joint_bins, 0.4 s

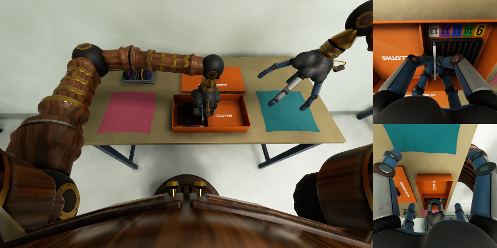R joints 83 82 -76 121 101 -98 -97, 520 -417 1060, 0 22 -97, -71 68 16, 195, tips 0 -110 179, 109 0 179, 0 109 179, -109 0 179. L joints 16 82 -95 113 80 -90 52, 514 -86 908, 1 2 -100, -70 71 1, 10, tips 0 14 178, 14 -1 178, 0 -15 179, -15 0 179. Torso joints 297. Base. Head 0 61. Camera 102 -3 1524, 48 0 -88, 0 -100 0

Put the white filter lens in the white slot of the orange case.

128 128 128 128 128 128 128 255 128 128 128 128 128 128 128 128 128 128 128 128 128 128 128 128 127 128 128 18 128 132 129 132 125 129 130 123 130 124 130 129 128 128 128 128 128 128
